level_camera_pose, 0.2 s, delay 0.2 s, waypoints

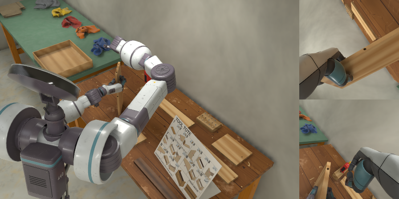R -146 1114 1636, 4 100 6, 48 -8 88, 0, tips 24 45 133, 27 69 136, 9 55 83. L -228 1225 1609, 9 3 100, -100 1 9, 8, tips 20 -44 153, 29 -72 154, 6 -73 154. Base. Camera 1500, -1 66 75, 100 1 0
R463779659504600506548492588000t500500500i500500500m500500500 L443806652509503600400501509008t500500500i500500500m500500500 B500500500

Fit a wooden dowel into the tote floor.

R448772664505600507552491585000t501503499i500497499m500500501 L443806652509502600400501509000t509456478i501535481m501516492 B500501500
